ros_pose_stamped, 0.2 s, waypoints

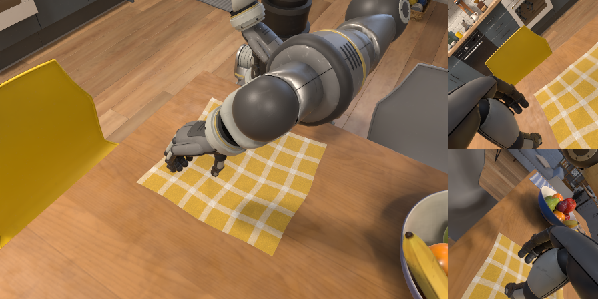R 405 137 895, 0 0 -100, 8 100 0, 38, tips 13 14 104, 18 65 105, 3 65 105, -10 66 102, -23 67 92. L 664 153 894, 0 0 -100, -6 100 0, 38, tips 13 -14 104, 18 -65 105, 3 -65 105, -10 -66 102, -23 -67 92. Camera 944 364 1338, -56 -34 -76, -54 84 2
right_pose: {position: {x: 0.4051, y: 0.1373, z: 0.8946}, orientation: {x: 0.038, y: 0.999, z: 0.000, w: 0.002}}
right_gripper: {position: 0.0383}
right_thumb: {thumb_x: 0.0126, thumb_y: 0.0139, thumb_z: 0.1045}
right_index: {index_x: 0.0176, index_y: 0.0649, index_z: 0.1053}
right_middle: {middle_x: 0.0034, middle_y: 0.0647, middle_z: 0.1053}
right_ring: {ring_x: -0.0104, ring_y: 0.0656, ring_z: 0.1023}
right_little: {little_x: -0.0232, little_y: 0.0672, little_z: 0.0919}
left_pose: {position: {x: 0.6643, y: 0.1525, z: 0.8944}, orientation: {x: 0.030, y: -1.000, z: 0.002, w: 0.001}}
left_gripper: {position: 0.0381}
left_thumb: {thumb_x: 0.0126, thumb_y: -0.0141, thumb_z: 0.1045}
left_index: {index_x: 0.0176, index_y: -0.0649, index_z: 0.1055}
left_middle: {middle_x: 0.0035, middle_y: -0.0646, middle_z: 0.1053}
left_ring: {ring_x: -0.0104, ring_y: -0.0658, ring_z: 0.1022}
left_little: {little_x: -0.0233, little_y: -0.0672, little_z: 0.0918}

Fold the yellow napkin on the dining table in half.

right_pose: {position: {x: 0.4051, y: 0.1373, z: 0.8926}, orientation: {x: 0.045, y: 0.999, z: 0.000, w: 0.001}}
right_gripper: {position: 0.0378}
right_thumb: {thumb_x: 0.0127, thumb_y: 0.0137, thumb_z: 0.1045}
right_index: {index_x: 0.0176, index_y: 0.0646, index_z: 0.1053}
right_middle: {middle_x: 0.0034, middle_y: 0.0648, middle_z: 0.1054}
right_ring: {ring_x: -0.0104, ring_y: 0.0661, ring_z: 0.1023}
right_little: {little_x: -0.0231, little_y: 0.0669, little_z: 0.0919}
left_pose: {position: {x: 0.6643, y: 0.1525, z: 0.8924}, orientation: {x: 0.036, y: -0.999, z: 0.001, w: 0.001}}
left_gripper: {position: 0.0379}
left_thumb: {thumb_x: 0.0128, thumb_y: -0.0139, thumb_z: 0.1045}
left_index: {index_x: 0.0176, index_y: -0.0654, index_z: 0.1051}
left_middle: {middle_x: 0.0035, middle_y: -0.0647, middle_z: 0.1053}
left_ring: {ring_x: -0.0105, ring_y: -0.0663, ring_z: 0.1022}
left_little: {little_x: -0.0233, little_y: -0.0671, little_z: 0.0918}
